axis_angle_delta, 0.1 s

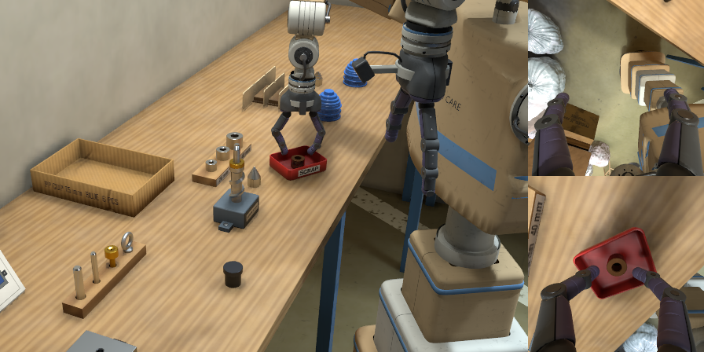R 297 -312 51, 0 0 -100, -100 6 0, 45, tips 0 -31 146, 0 30 147. L 279 298 345, 0 0 -100, 0 -100 0, 126, tips 0 75 146, 0 -74 147. Base. Camera 596 1052 753, -14 -86 -49, -99 15 3

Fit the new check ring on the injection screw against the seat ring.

right position: 1.9 -0.2 4.2; rotation: 0.00 0.01 -1.00 4.0; gripper: 5.0; thumb: 0.0 -0.3 0.0; index: 0.0 0.3 0.0
left position: 0.0 0.0 0.0; rotation: -0.44 -0.90 -0.09 0.1
